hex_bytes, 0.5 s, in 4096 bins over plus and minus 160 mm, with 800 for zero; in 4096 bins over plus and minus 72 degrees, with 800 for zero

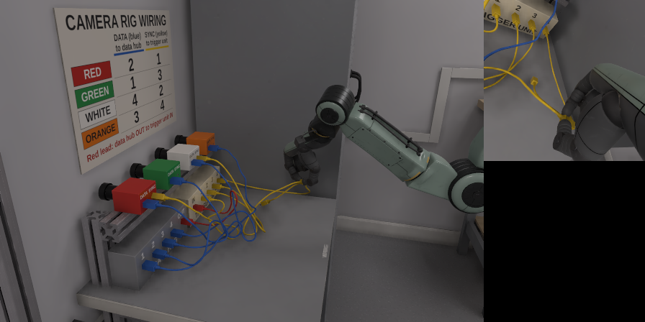R 163 420 924, 16 99 4, -49 5 87, 0, tips 22 43 129, 25 69 131, 8 54 76, -14 51 67. Camera 512, 0 36 93, 100 0 0

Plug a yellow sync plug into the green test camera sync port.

88E79D7367EF85D6EBFFF800800800800800800800800800800800800
